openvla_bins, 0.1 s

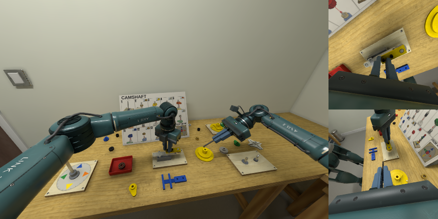R 237 136 500, -81 57 15, -15 -45 88, 4. L 16 191 536, 0 89 46, 84 25 -49, 15. Base. Camera 1315, 0 -89 -46

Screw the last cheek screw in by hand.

128 128 128 128 128 128 1 128 128 128 128 128 128 29 128 128 128
